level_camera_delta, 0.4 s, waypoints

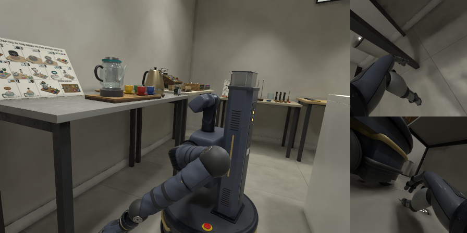R 207 882 1354, -41 63 -67, -56 -74 -36, 22, tips 15 28 125, 24 65 125, 6 65 125, -10 40 66, -21 39 59. L -186 639 629, 0 100 0, 94 0 -33, 96, tips 15 12 123, 24 -106 124, 7 -106 126, -10 -40 66, -21 -39 60. Base. Camera 931, 1 19 98, 100 -7 0

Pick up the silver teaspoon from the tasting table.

R497515497500500500496t500502500i500498500m500499500r501500500l500500500 L500500500t500500500i500500500m500500500r500500500l500500500 B500500500
